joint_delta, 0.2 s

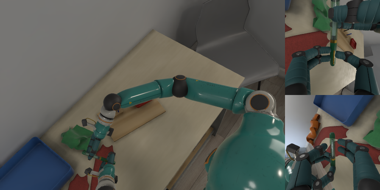R joints 100 24 -49 66 -91 62 -61, 602 172 929, 8 74 -67, 46 -62 -63, 26, tips 0 -22 146, 12 21 147, -12 21 147. L joints 47 50 -3 120 -110 74 -40, 540 156 890, 47 -62 -63, -8 -74 66, 8, tips 0 14 130, 12 -11 129, -12 -11 129. Torso joints 390. Base. Camera 182 417 2010, 29 -46 -84, -88 -48 -4

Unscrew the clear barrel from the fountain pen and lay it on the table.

R500500500501500500501490t500505500i500494500m500494500 L500500500500500500500492t500486490i500509496m500509496 B500500500
